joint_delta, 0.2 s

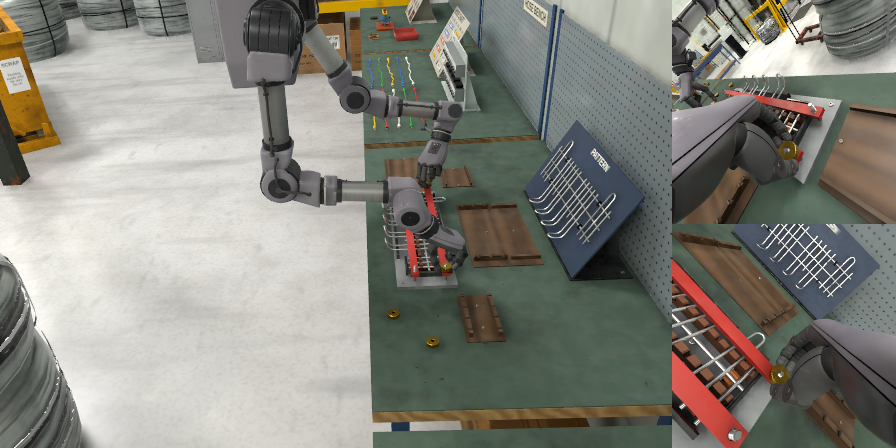R joints -9 -1 94 10 -49 -19, 419 -236 62, 0 0 -100, 97 24 0, 26, tips 15 26 124, 22 68 126, 5 66 126, -12 42 58, -27 37 53. L joints 24 3 57 32 -103 -125, 427 229 62, 0 1 -100, 57 82 0, 26, tips 15 -25 124, 22 -67 126, 5 -66 126, -12 -41 58, -27 -39 53. Torso joints 709. Base. Camera 213 -1456 955, -5 85 -52, 100 1 -7

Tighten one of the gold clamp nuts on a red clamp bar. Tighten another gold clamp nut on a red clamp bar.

R538568493713392226504t500497500i500504500m500504500r500500499l500500500 L418536632599587729505t500503500i500496500m500496500r500500500l500500500 B500500500
